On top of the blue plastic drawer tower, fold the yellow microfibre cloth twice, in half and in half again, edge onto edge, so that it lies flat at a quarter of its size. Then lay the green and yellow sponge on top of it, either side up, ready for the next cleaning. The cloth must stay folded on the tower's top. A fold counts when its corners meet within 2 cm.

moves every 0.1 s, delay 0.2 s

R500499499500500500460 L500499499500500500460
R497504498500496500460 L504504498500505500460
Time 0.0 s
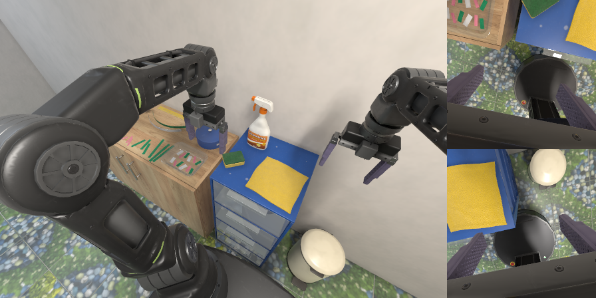C549 R586616324500600500585500447110e569543241 L485616352500600500585500447110e453540274

R493511497500489499460 L509511497501512500460
R488518496501482499500 L515519495501519500460
R484525496501477499460 L521524494501525500460
R483529496500474499460 L524528494502529500460
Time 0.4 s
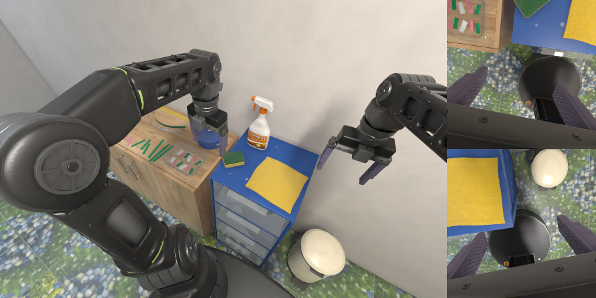C549 R584620324501600500591499458100e569543241 L488620351500600501578500437095e452540275

R482530496500472499460 L524529494502530500460
R481529495501472499460 L524529494502530500460
R481529495501472498461 L524528494502530500467
R481529495501472498500 L525528494502530500500
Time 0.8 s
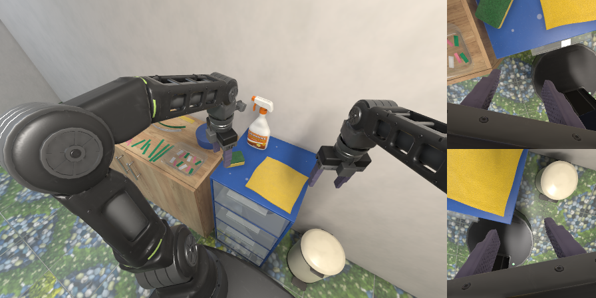C549 R577633323502600501600498497064e569543240 L499633349500600502543502410059e451541281

R482530495500472499500 L525529494502530500500
R482530496500473499500 L525529494502530500500
R481530496501473499500 L525528494501530499500
R482529496501472499500 L524528494501529499500
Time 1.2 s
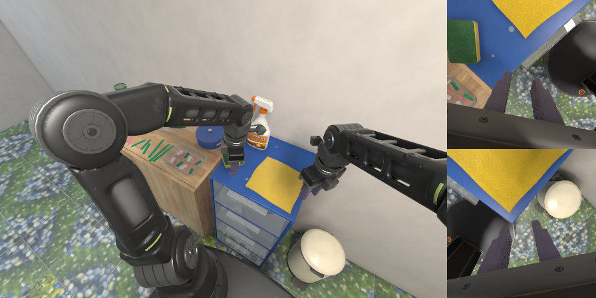C549 R568647321504600503592495540030e568543242 L510646347501600504497504400030e451543291

R484528497500472499500 L523528495502529500500
R488526498500478499500 L520527496502526500500
R492524499500485500500 L516524498501519500500e505515528
R497523502499492501500 L512523501500511500500
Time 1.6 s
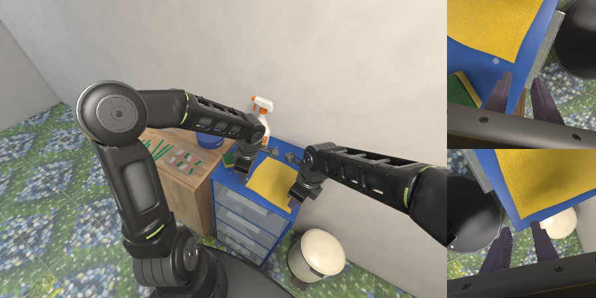C549 R561660320504600505567494574030e567545246 L521659345503600505453506412030e454548305

R501524505498497502500 L510525504499504501500
R503523506 L508524506498500502500
R504520505499500501500 L506521506498500501500
R503513503499500501500 L503514503499500500500
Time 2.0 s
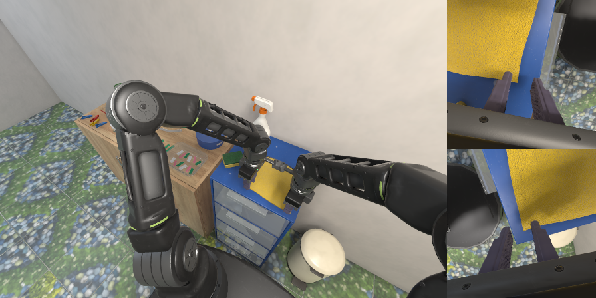C549 R560671322502600503558497581030e568549254 L526671346502600503441504419030e458556317

hold
L500499499
hold
hold
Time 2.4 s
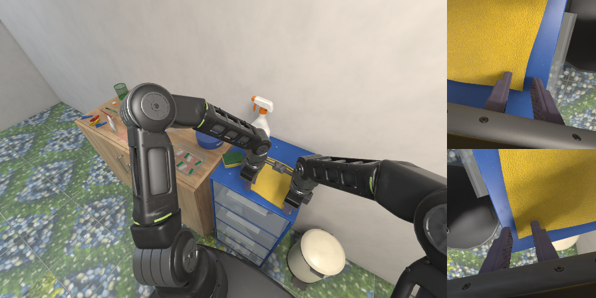C549 R561676323501600501558498581030e568552259 L527676348501600501441502419030e460560323

hold
hold
R501499498 L500498498
hold
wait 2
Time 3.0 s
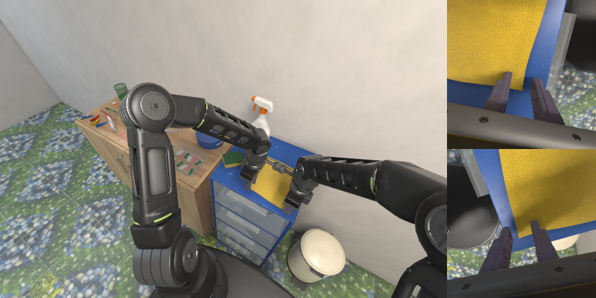C549 R561676323501600502559498581030e568552259 L527676348501600502441502419030e460560323

R500500501 L501501501
R503505506 L505506508
R505511510 L507510513
R504512507 L505511509
R501510501 L502508502
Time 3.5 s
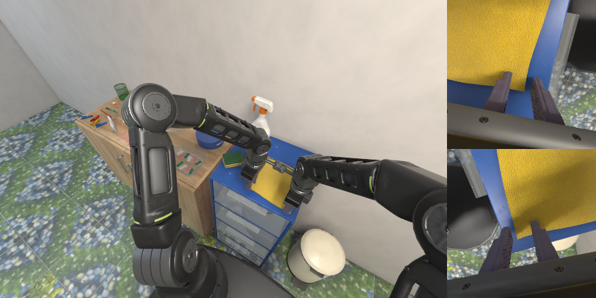C548 R562677324501600501558498581030e569553260 L528677350501600501441502419030e461561325

R500507498
hold
R500505498
R500504498
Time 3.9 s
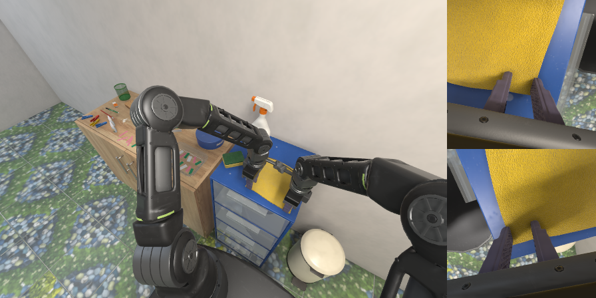C548 R563680327501600502559498581030e569555264 L529680352501600502441502419030e463564328

R500503498
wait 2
R500503499500500500490 L499502499500500500490
R500503499500500500490 L500502499500500500490
R500503499500500500490 L500502499500500500490
R501503499 L500502500
R501503499500500500490 L500502500500500500490
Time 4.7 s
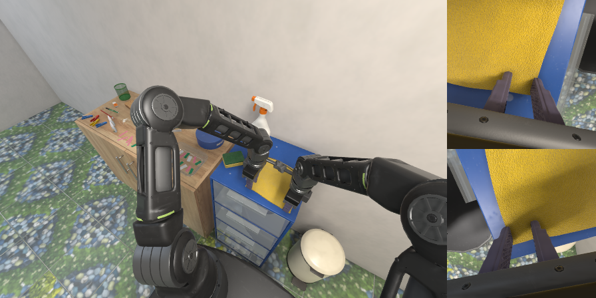C548 R563680327501600502559498581029e569555264 L530680352501600501441502419030e463564328

R501503498500500500490 L500502499500500500490
R501503499500500500490 L500502500500500500490
R501503499500500500491 L500502500500500501494
R501503498500500500495 L499502500500500500495
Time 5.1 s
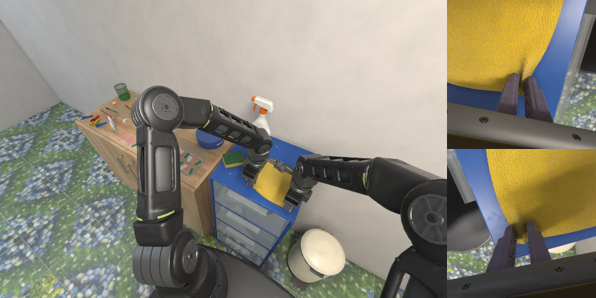C548 R563680327501600502559498581014e569555264 L530680353502600502441502419011e463564328

R501501499500500500495 L500500500500500500500
R503490501 L502489502
R506477505499501500500 L505476506
R509467512 L509467512
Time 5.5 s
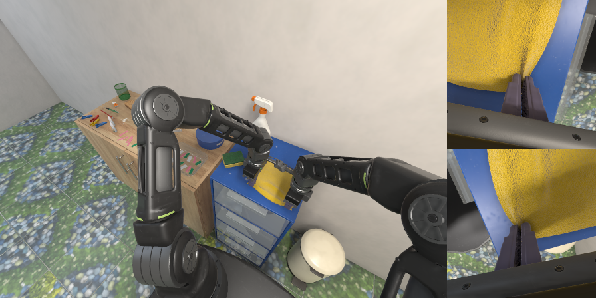C549 R563680328501600502558498581004e569555263 L530679353501600501441502419005e463565328

R513464517499500500490 L513464518499500501500
R518470524 L518469524
R521477528 L521477527
R519485525 L519486524
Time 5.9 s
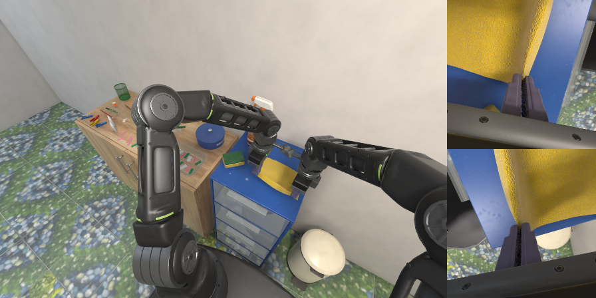C549 R568666334501600501559499581004e571554261 L535665360501600501441501419005e464563326

R515491518500500500500 L514491518
R508495509 L507495510
L502498502
L500499499
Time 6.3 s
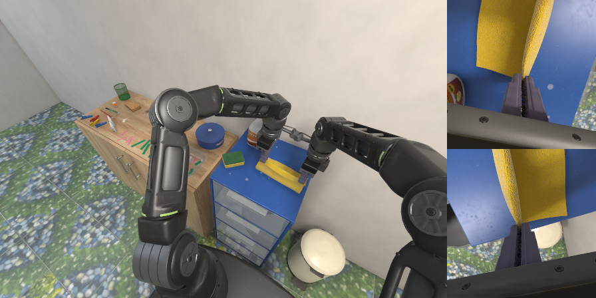C549 R576660344500600500559500581004e573558265 L542659369500600500441500419005e470567330

hold
hold
hold
R503510506 L501511503
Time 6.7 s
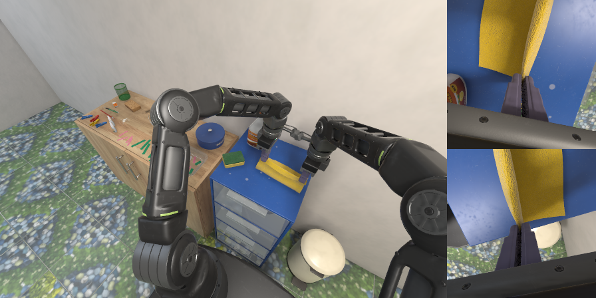C549 R576660344500600500559500581004e573559266 L542659370500600500441500419005e471568330

R506521513500501500500 L502522507
R509525516 L505525511500501500500
R510523514 L508523512
R508520510 L508519509e510520511
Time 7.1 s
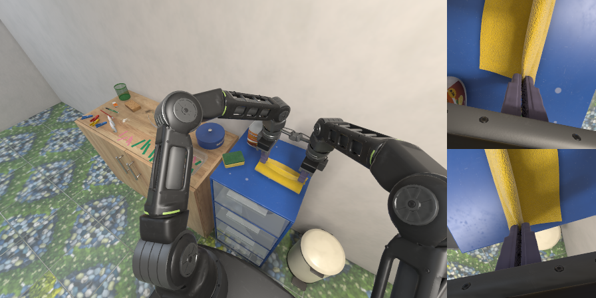C549 R578666348500600500559500581004e573563270 L543666372500600500441500419005e472570332

R506516507 L505516506
R503509503 L502509503
hold
hold
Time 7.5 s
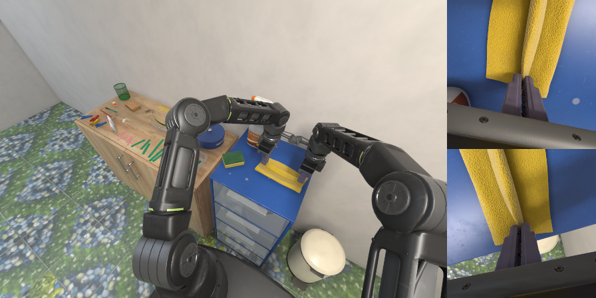C549 R581674353500600500559500580004e574570276 L546674376500600500440500420005e476578336

hold
R501499501501500500500 L500499500
R503499502502500499540 L501499500500500500540
R502499501501500499540 L501499500501500500540
